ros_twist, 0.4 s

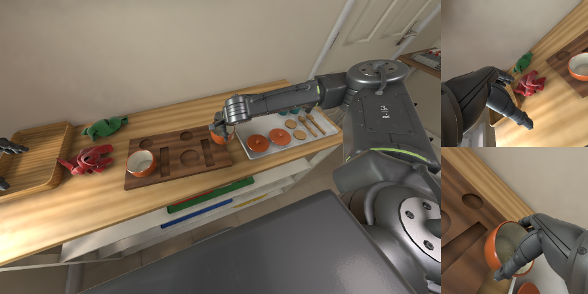R 500 -165 956, -1 1 -100, 100 0 -1, 81, tips 14 -17 100, 18 93 102, 3 90 105, -11 88 103, -24 86 87. L 432 370 1110, 0 0 -100, -100 0 0, 81, tips 13 10 103, 18 -89 104, 3 -90 105, -11 -90 102, -24 -88 86. Base. Head -20 55. Camera 121 -24 1413, 54 -20 -82, -34 -94 0

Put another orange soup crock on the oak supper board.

right_twist: {linear: {x: -0.037, y: 0.174, z: -0.001}, angular: {x: 0.01, y: 0.01, z: 0.00}}
right_gripper: {position: 0.080}
right_thumb: {thumb_x: 0.000, thumb_y: 0.000, thumb_z: 0.000}
right_index: {index_x: 0.000, index_y: 0.000, index_z: 0.000}
right_middle: {middle_x: 0.000, middle_y: 0.000, middle_z: 0.000}
right_ring: {ring_x: 0.000, ring_y: 0.000, ring_z: 0.000}
right_little: {little_x: 0.000, little_y: 0.000, little_z: 0.000}
left_twist: {linear: {x: 0.000, y: 0.000, z: 0.000}, angular: {x: 0.00, y: 0.00, z: 0.00}}
left_gripper: {position: 0.081}
left_thumb: {thumb_x: 0.000, thumb_y: 0.000, thumb_z: 0.000}
left_index: {index_x: 0.000, index_y: 0.000, index_z: 0.000}
left_middle: {middle_x: 0.000, middle_y: 0.000, middle_z: 0.000}
left_ring: {ring_x: 0.000, ring_y: 0.000, ring_z: 0.000}
left_little: {little_x: 0.000, little_y: 0.000, little_z: 0.000}
cmd_vel: {linear: {x: 0.000, y: 0.000}, angular: {z: 0.000}}
head: {pan: 0.00, tilt: 0.00}
